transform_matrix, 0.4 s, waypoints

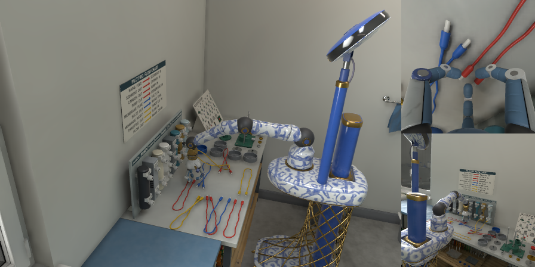R 659 109 27, -4 -3 -100, 99 10 -5, 29, tips 0 -22 133, 20 11 133, -19 11 132. Base. Camera 151 1779 1158, 25 -87 -43, -96 -28 2
matrix: -0.102 0.994 -0.045 0.659 0.994 0.100 -0.034 0.109 -0.029 -0.048 -0.998 0.027; gripper: 0.029; thumb: 0.000 -0.022 0.133; index: 0.020 0.011 0.133; middle: -0.019 0.011 0.132
base: 0.000 0.000 0.000

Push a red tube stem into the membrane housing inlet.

matrix: -0.102 0.994 -0.045 0.660 0.994 0.101 -0.031 0.110 -0.026 -0.048 -0.999 0.023; thumb: 0.000 -0.023 0.133; index: 0.020 0.012 0.133
